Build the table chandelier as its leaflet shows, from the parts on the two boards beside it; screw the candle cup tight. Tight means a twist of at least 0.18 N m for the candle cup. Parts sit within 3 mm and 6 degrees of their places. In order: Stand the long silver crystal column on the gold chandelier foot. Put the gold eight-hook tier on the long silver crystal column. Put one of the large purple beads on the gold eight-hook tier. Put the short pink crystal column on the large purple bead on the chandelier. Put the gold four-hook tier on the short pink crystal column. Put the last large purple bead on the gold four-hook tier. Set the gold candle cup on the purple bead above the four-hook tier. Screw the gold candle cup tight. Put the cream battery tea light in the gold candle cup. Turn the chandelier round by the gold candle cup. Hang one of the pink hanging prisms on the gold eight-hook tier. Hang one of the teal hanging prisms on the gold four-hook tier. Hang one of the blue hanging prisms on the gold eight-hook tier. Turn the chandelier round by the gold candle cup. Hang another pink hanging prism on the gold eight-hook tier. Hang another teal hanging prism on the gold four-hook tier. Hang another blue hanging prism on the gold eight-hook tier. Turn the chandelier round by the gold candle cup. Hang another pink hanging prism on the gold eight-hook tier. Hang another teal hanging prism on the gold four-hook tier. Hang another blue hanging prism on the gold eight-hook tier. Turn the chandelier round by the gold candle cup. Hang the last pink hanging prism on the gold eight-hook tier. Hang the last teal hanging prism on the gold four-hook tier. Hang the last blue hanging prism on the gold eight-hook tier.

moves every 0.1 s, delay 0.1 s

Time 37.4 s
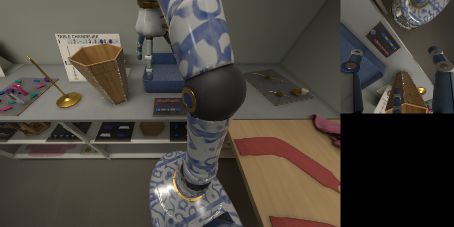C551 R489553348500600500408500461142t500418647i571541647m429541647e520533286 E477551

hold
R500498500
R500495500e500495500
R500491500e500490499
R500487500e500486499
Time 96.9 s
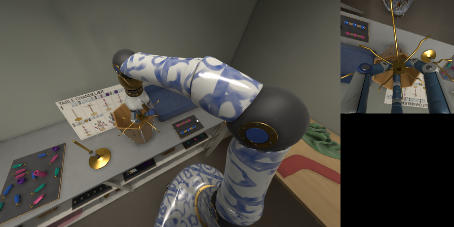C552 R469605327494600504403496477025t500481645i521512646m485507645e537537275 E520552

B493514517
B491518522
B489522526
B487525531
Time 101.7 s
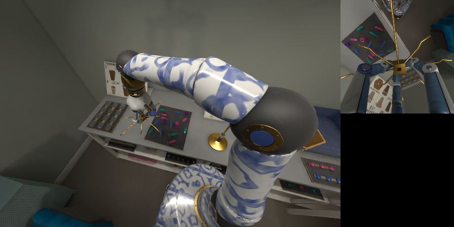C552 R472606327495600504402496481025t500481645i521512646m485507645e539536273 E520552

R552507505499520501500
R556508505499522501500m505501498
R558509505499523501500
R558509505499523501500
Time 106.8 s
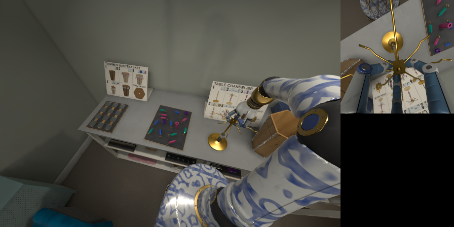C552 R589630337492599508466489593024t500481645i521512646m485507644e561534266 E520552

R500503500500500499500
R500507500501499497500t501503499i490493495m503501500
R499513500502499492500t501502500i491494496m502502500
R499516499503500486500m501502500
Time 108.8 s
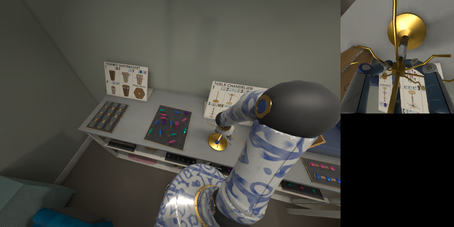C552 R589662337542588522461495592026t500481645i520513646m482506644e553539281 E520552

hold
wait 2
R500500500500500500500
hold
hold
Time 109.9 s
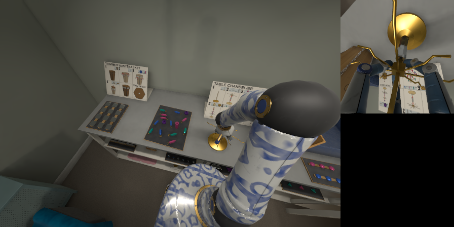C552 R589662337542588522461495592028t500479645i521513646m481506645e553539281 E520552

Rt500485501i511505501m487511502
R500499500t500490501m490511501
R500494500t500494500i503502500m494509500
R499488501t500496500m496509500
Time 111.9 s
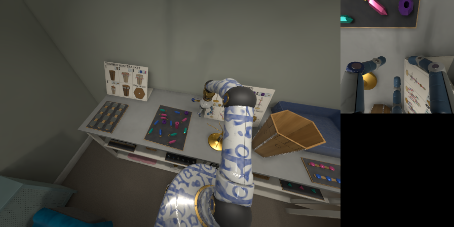C552 R565675388502600499574499567058t500463646i532518646m468518646e560570316 E520552

hold
R501503501501501501500
hold
hold
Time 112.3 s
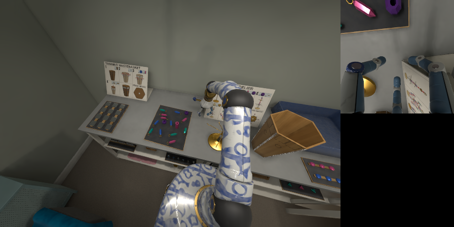C552 R567678390500600500578500562058t500463646i532518646m468518646e562576320 E520552

hold
B500506500
B499517500
B499528500
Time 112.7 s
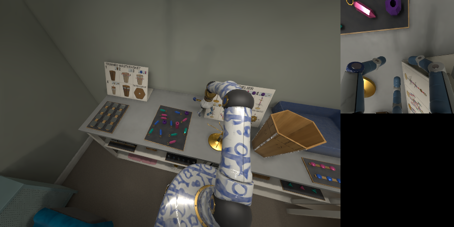C552 R566678390499600500578500562058t500463646i532518646m468518646e562576319 E520552

B499536500
B498541500
B498542500
R499499500 B499539500
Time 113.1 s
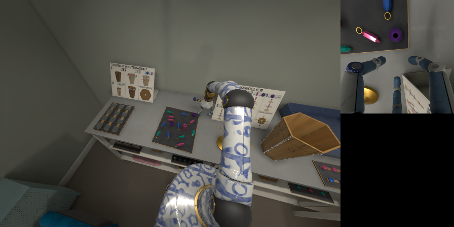C552 R567678390500600500578500562058t500463646i532518646m468518646e564576319 E520552

B499533500
B499524500
B499513501
hold
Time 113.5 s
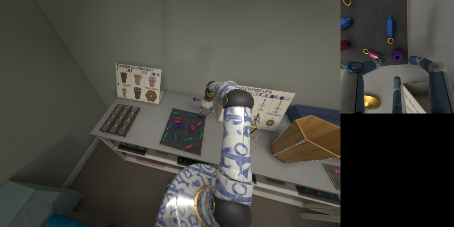C552 R567678390500600500578500562058t500463646i532518646m468518646e563576319 E520552

hold
hold
hold
hold
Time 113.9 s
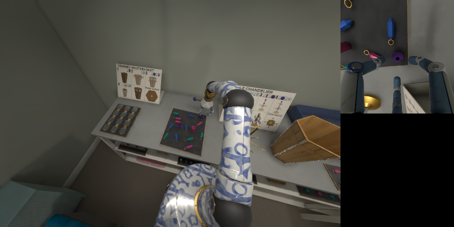C552 R567678390500600500578500562058t500463646i532518646m468518646e562576319 E520552

hold
hold
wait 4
R499504500
R498510500
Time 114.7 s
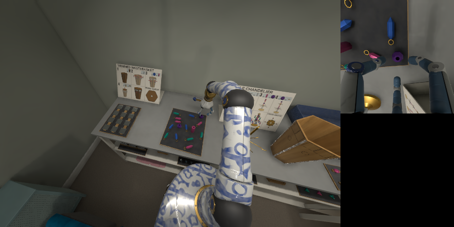C552 R566678390500600500578500562058t500463646i532518646m468518646e562576320 E520552

R498519501
R498525501t500502500i498499500m502499500
R499524501t500501500
R500518500t500504500i493497499m506497499
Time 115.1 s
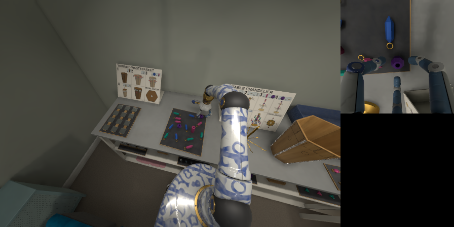C552 R566687391500600500578501562056t500464646i531518646m469518646e562580322 E520552

R500511500i497499500m503499500
R500506499t500502500i497499500m503499500
Rt500505499i494496498m506496498
R500500500t500500501i500499500m500500501
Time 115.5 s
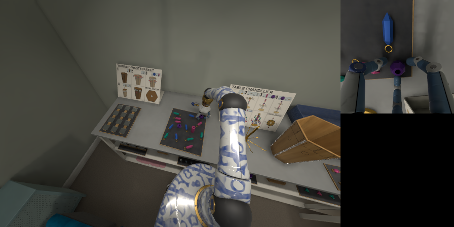C552 R566692391500600500578500562048t500467646i527516646m473516646e562583323 E520552

Rt500503499i496498499m504498499
Rt500500501i501501502m499501502
Rt500506500i495498501m505497500
Rt500510501i492495501m508495501
Rt500511500i496498500m505497500
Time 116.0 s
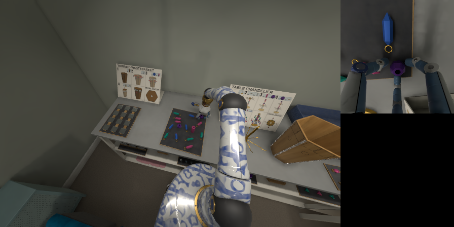C552 R566691391500600500578500562039t500472646i523514647m477514646e562584323 E520552

Rt500505500i496497500m504498500
Rt500501499i496498498m503498498
Rt500504497i491495496m508495496
Rt500506497i490494496m509494496
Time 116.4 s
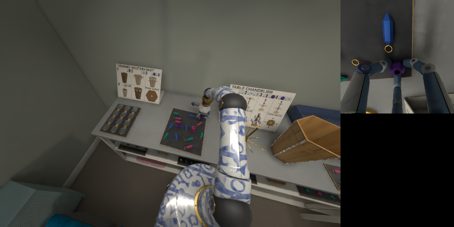C552 R566691391500600500578500562031t500476647i520512647m480512647e562583323 E520552

Ri492495496
hold
hold
R500494500i492496497
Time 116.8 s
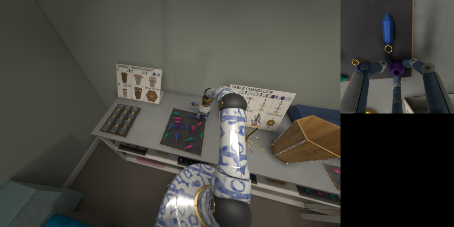C552 R566692391500600500578500562030t500476646i519511646m480511646e562584323 E520552

R501487499
R503476496500497500500
R508466491499494500500
R517459482499488500500
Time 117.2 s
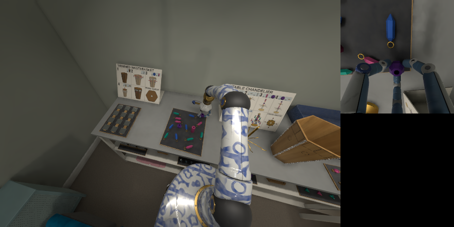C552 R567684390500600500576500564030t500477646i519511646m480511646e562579321 E520552

R525457473500482500500
R529456468500478500500
R529456467499478500500
R529456468498478500500
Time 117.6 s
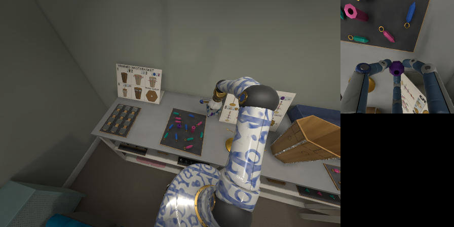C552 R577665378500600501556499583030t500477646i519511646m480511646e568563310 E520552

R530456468498478500500
R530457468499478500500
R530456468499478500500
R529456468498478500500
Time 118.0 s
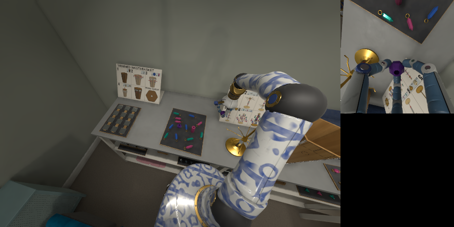C552 R590646365500600501526499597030t500477646i519511646m480511646e573550294 E520552

R530456467498478501500
R531457467499478501500
R532459466499478500500
R534467464499480500500
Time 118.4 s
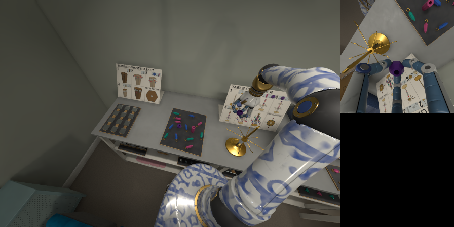C552 R603627350500600500493500600030t500477646i519511646m480511646e574542280 E520552

R535475462499483500500
R532485465499487500500
R526494471499491500500
R517499482499495500500
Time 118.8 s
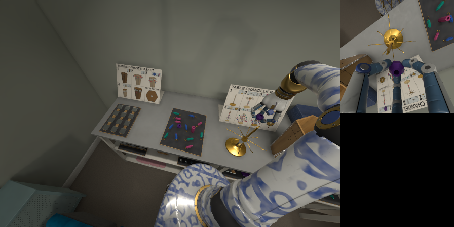C552 R617618335500600500470500595030t500477646i519511646m480511646e574538270 E520552

R509500491
Ri492497497m509496496
hold
hold
hold
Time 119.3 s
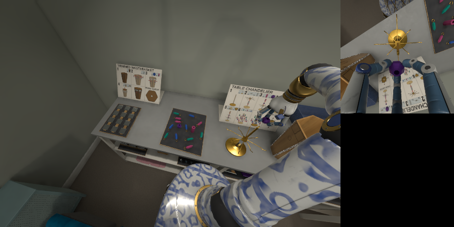C552 R621618331500600499467501595030t500477646i519511646m480511646e574538268 E520552

hold
R498501498501499499500
R495502495t500505498i493498497m508497497
R491504492502500499500
R490506491503500498500t500504498m507497497
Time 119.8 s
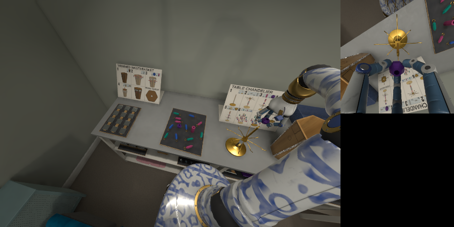C552 R620619330501600500467500594030t500477646i519511646m480512646e573537266 E520552

R492508494t500504499i493498498
R496510497
R499513499i494498498
R500514499
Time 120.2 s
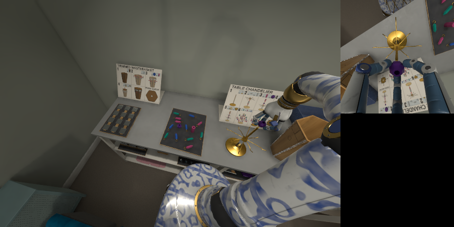C552 R617623328503600503466498594030t500477646i519512646m480512646e569536264 E520552

R500514499
R500516500500500499500
R499520500502501494500
R498522500503501488500
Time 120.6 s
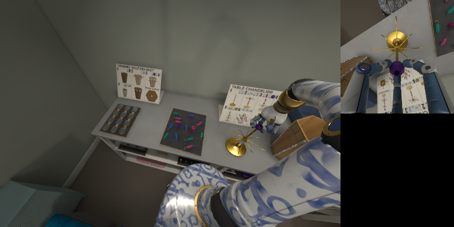C552 R617629328503600503466499594030t500477646i519512646m480512646e571536265 E520552

R497522499504500483500
R497523499505500481500
R497524498505500479500
R497524499505500480500
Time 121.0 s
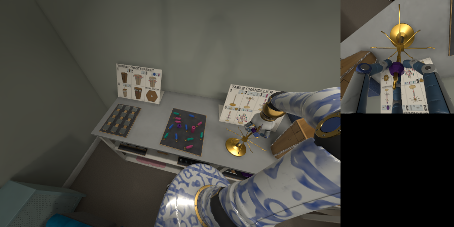C552 R617639328525596508467500594030t500478646i519512646m479513647e566535264 E520552

R496529500504500485500
R496533500503500490500
R497530499t500502499i497499500m508494497e508508521
R498523499501499498500e509507516
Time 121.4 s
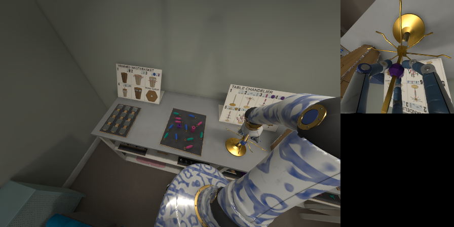C552 R616652328546588514468502595029t500478646i517511645m479514647e564536271 E520552

R499515499i499500500
R499507500
R499502500
Ri500501500
